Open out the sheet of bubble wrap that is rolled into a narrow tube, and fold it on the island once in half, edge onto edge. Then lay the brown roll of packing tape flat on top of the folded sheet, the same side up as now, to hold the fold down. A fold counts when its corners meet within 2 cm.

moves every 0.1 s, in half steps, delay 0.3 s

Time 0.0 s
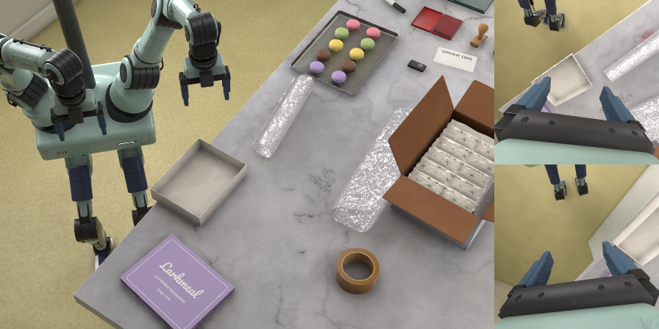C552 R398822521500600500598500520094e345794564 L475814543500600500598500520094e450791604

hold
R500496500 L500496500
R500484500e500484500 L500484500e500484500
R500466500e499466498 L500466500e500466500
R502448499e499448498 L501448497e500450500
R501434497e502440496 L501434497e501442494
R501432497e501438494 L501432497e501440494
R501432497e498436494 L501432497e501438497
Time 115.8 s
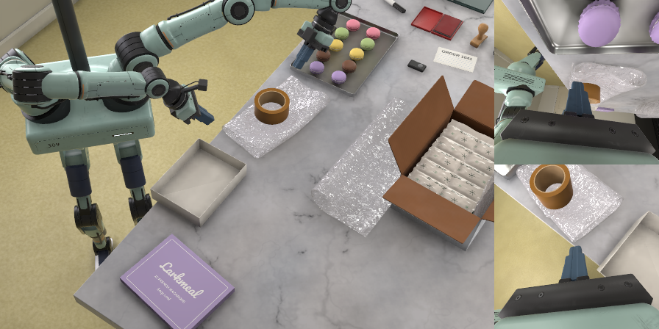C552 R476855561558580515524501403000e372790532 L540856615450576457564499423000e495809630

R456432518e454454514 L465420563502466499535
R455430519500500500518 L464418564503466501518
R460440516 L469432553503472501500
R470454513 L478450539503480501500
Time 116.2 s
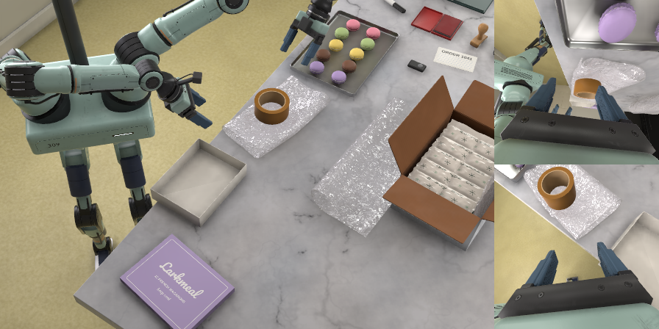C552 R473850563558580515524501403075e369786533 L538850620454576453571499429076e491801634

R483472507 L489472522500488500500
L495488511
hold
hold
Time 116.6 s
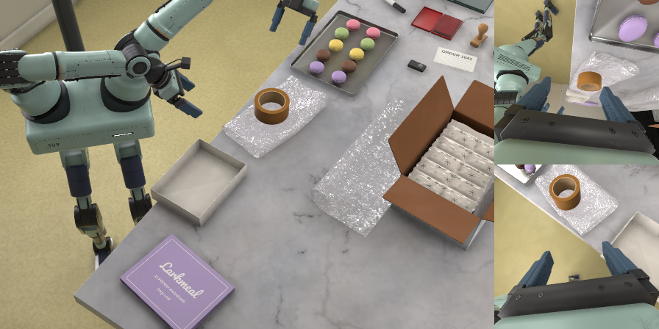C552 R465839565558580515524501403093e361780535 L532838630463577447582500443094e483791638

hold
hold
L500500500
R498500501
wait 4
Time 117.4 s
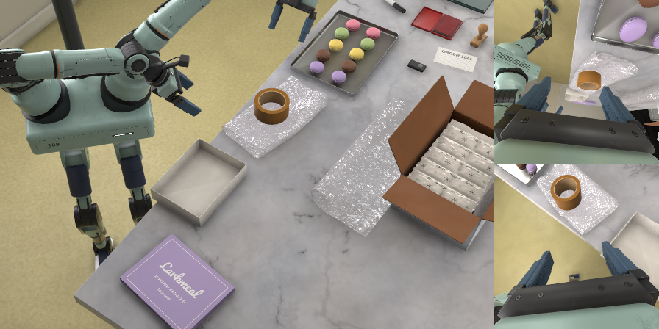C552 R465838566558580515524501403093e360779536 L532837630464576446583500444094e482790638

hold
hold
hold
hold
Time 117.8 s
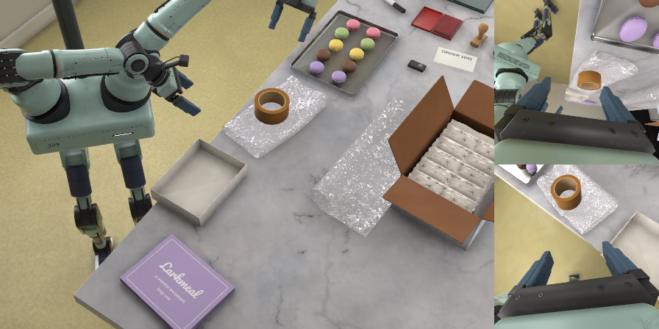C552 R465838566558580515524501403093e360779536 L532837630464576446583500444094e482790638

hold
hold
hold
hold
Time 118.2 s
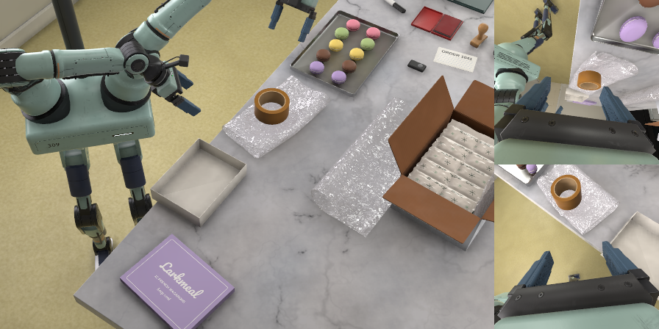C552 R465838566558580515524501403093e360779536 L532837630464576446583500444094e482790638

done
